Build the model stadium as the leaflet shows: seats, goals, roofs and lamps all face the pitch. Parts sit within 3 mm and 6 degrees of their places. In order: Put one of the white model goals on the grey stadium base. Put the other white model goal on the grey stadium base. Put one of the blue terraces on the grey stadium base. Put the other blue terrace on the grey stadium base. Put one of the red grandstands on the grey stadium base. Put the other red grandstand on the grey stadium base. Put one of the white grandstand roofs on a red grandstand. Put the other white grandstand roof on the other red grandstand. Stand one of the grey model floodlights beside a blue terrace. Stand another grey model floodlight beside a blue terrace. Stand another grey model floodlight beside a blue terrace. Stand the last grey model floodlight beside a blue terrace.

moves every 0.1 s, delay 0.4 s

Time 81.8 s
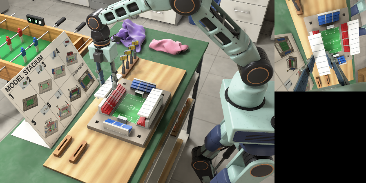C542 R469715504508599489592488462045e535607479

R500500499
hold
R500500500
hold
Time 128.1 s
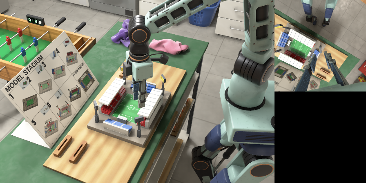C542 R500694456500600500537500407033e578584458

hold
hold
hold
hold
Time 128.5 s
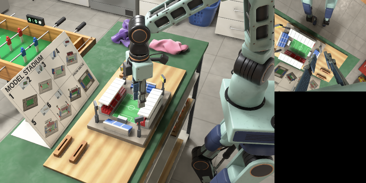C542 R500694457500600500537500407033e578584458

hold
hold
hold
hold
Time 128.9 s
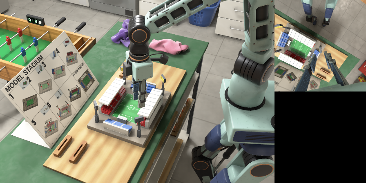C542 R500694457500600500537500407033e578584458

done
